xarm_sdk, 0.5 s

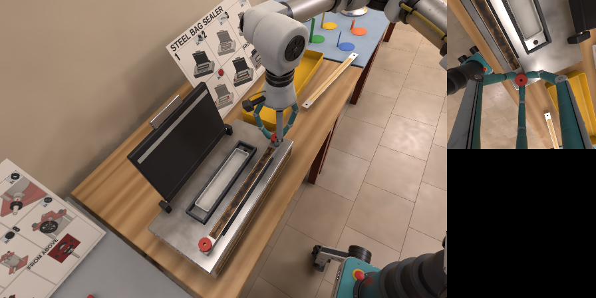R 473 -128 965, 1 0 -100, 46 -89 1, 24, tips 0 -19 198, 15 9 199, -15 11 198. Base. Camera 322 304 1532, 38 -48 -79, -87 -47 -13
arm.set_servo_cartesian([473.4, -128.0, 965.1, 179.7, -0.3, 27.2])
arm.set_gripper_position(116)
arm.move_thumb(0.0, -18.9, 197.8)
arm.move_index(15.2, 8.5, 198.7)
arm.move_middle(-15.4, 10.5, 198.3)
base.move(0.0, 0.0, 0.0)

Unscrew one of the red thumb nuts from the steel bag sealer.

arm.set_servo_cartesian([471.2, -126.9, 965.0, 180.0, -0.3, 97.5])
arm.set_gripper_position(45)
arm.move_thumb(0.0, -9.6, 195.1)
arm.move_index(0.4, -1.3, 192.6)
arm.move_middle(-2.3, 0.7, 193.3)
base.move(0.0, 0.1, 0.0)
